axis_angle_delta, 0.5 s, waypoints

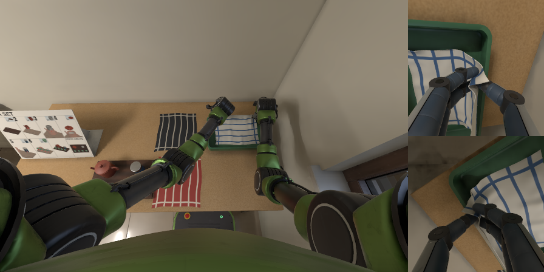R 682 -298 868, 16 1 -99, -93 35 -15, 0, tips 0 -3 146, 12 3 147, -12 4 147. L 676 -82 869, 17 0 -99, 99 0 17, 0, tips 0 3 145, 12 -4 147, -12 -4 147. Base. Camera 101 0 1655, 48 1 -88, 2 -100 0

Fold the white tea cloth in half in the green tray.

right position: -5.1 -0.1 -0.3; rotation: -0.13 -0.78 0.61 6.2; thumb: 0.0 3.1 -2.2; index: 0.0 -2.4 -1.4; middle: 0.0 -2.4 -1.4
left position: -5.2 0.0 -0.3; rotation: 0.02 -1.00 0.00 4.8; thumb: 0.0 -2.9 -2.0; index: 0.0 2.5 -1.5; middle: 0.0 2.4 -1.5
base: 0.0 0.0 0.0
